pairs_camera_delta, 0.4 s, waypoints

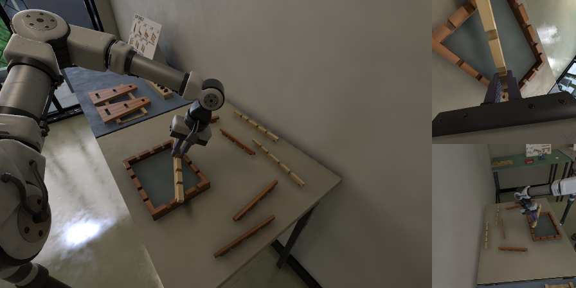R -119 29 653, -48 69 54, -86 -26 -44, 13. Base. Camera 542, -1 -74 -67

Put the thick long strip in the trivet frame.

position x=-52 y=-8 z=+8 rotation rx=+7.5 ry=-0.2 rz=-27.5 grip=-6 | base forward=+0 left=+0 turn_left=+0.0
